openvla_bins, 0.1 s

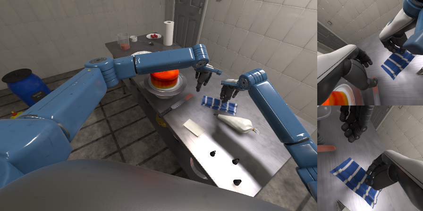R 437 -44 841, -1 69 72, 22 -71 67, 13, tips 21 49 177, 30 84 178, 6 84 178, -18 85 172, -39 88 155. L 280 -128 819, 0 66 75, -62 59 -52, 59, tips 21 -26 177, 30 -107 178, 6 -107 178, -18 -108 172, -39 -110 155. Camera 651, 0 -67 -75

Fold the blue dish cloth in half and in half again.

127 129 130 129 132 132 24 128 128 128 128 128 128 128 128 128 128 128 128 128 128 128 128 128 128 128 128 128 112 128 128 128 128 128 128 128 128 128 128 128 128 128 128 128
